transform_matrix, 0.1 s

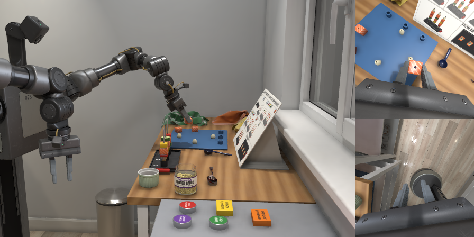R 400 -268 102, 0 0 -100, -71 -71 0, 32. L 571 480 136, 45 30 -84, 55 -83 0, 31. Base. Camera 1057 -1172 511, -30 93 -21, 95 31 0
right matrix: 0.707 -0.708 -0.002 0.400 -0.708 -0.707 -0.001 -0.268 0.000 0.002 -1.000 0.102; gripper: 0.032
left matrix: 0.702 0.552 0.450 0.571 0.466 -0.834 0.296 0.480 0.538 0.002 -0.843 0.136; gripper: 0.031
base: 0.000 0.000 0.000

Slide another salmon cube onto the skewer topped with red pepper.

right matrix: 0.707 -0.708 -0.001 0.400 -0.708 -0.707 -0.001 -0.268 0.000 0.001 -1.000 0.102
left matrix: 0.752 0.467 0.465 0.559 0.396 -0.884 0.247 0.430 0.527 -0.001 -0.850 0.160; gripper: 0.026
